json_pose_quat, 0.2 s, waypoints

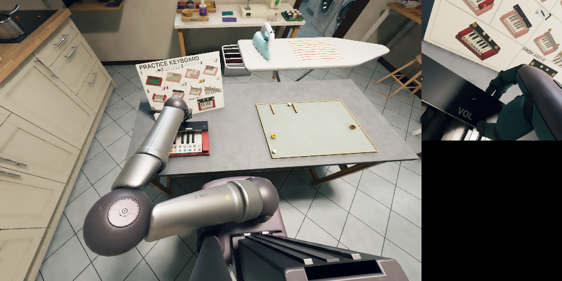R 448 261 83, -10 3 -99, 99 -4 -11, 42, tips 15 18 124, 23 75 125, 6 76 125, -10 43 56, -22 42 51. Base. Head -4 60. Camera 7 151 665, 50 -4 -87, -8 -100 0
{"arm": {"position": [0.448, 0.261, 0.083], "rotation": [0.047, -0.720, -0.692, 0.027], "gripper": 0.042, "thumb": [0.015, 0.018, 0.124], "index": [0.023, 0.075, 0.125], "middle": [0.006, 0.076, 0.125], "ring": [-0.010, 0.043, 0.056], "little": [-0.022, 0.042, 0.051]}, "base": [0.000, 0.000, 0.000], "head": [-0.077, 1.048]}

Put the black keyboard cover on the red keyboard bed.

{"arm": {"position": [0.448, 0.261, 0.076], "gripper": 0.027, "thumb": [0.018, 0.047, 0.116], "index": [0.023, 0.062, 0.123], "middle": [0.006, 0.064, 0.122]}}
